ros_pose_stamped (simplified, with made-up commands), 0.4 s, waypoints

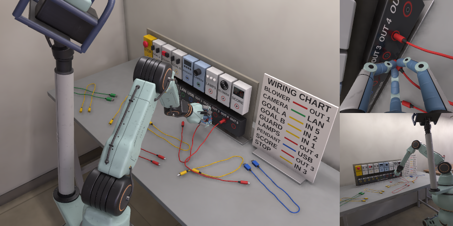R 587 289 74, 79 1 -61, -61 0 -79, 5, tips 0 -8 143, 11 2 144, -11 2 144. Base. Camera -272 -687 1044, 45 67 -59, 83 -56 -1
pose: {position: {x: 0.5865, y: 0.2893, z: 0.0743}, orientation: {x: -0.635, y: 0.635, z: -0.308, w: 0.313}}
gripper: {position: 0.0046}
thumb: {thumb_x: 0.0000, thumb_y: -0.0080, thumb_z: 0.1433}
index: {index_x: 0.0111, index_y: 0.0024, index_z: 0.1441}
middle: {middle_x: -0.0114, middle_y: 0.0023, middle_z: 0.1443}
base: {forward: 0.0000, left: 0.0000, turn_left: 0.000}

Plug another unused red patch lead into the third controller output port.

pose: {position: {x: 0.5915, y: 0.2893, z: 0.0803}, orientation: {x: -0.627, y: 0.644, z: -0.312, w: 0.309}}
gripper: {position: 0.0000}
thumb: {thumb_x: 0.0000, thumb_y: -0.0073, thumb_z: 0.1431}
index: {index_x: -0.0017, index_y: 0.0005, index_z: 0.1383}
middle: {middle_x: 0.0016, middle_y: 0.0015, middle_z: 0.1383}
base: {forward: 0.0000, left: 0.0002, turn_left: 0.000}
